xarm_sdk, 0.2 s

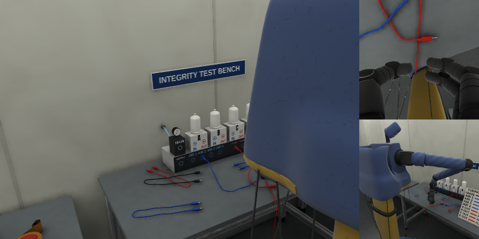R 390 -277 74, -12 8 -99, -58 -81 0, 24, tips 0 -24 158, 15 23 160, -15 23 160. Base. Camera -361 719 799, 79 -52 -32, -57 -82 -6
arm.set_servo_cartesian([390.2, -276.7, 73.8, -180.0, 8.2, -35.5])
arm.set_gripper_position(134)
arm.move_thumb(0.0, -23.9, 158.3)
arm.move_index(15.2, 22.7, 160.2)
arm.move_middle(-15.2, 22.7, 159.9)
base.move(0.0, 0.0, 0.0)

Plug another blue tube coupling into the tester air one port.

arm.set_servo_cartesian([390.1, -276.3, 68.7, -180.0, 8.4, -35.7])
arm.set_gripper_position(133)
arm.move_thumb(0.0, -24.1, 158.4)
arm.move_index(15.2, 22.8, 160.1)
arm.move_middle(-15.2, 22.8, 159.8)
